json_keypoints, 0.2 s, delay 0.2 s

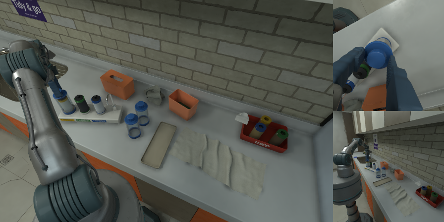R 370 660 204, 0 -1 -100, 55 84 -1, 56. Base. Camera 49 -263 901, 56 33 -76, 53 -85 1
{"arm": {"points": [369.9, 660.6, 324.0, 349.1, 628.2, 204.2, 390.3, 691.5, 203.8]}, "base": [0.0, 0.0, 0.000]}

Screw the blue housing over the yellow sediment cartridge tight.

{"arm": {"points": [353.9, 663.5, 324.1, 355.1, 625.9, 204.0, 351.9, 701.4, 204.1]}, "base": [0.1, -0.1, 0.000]}
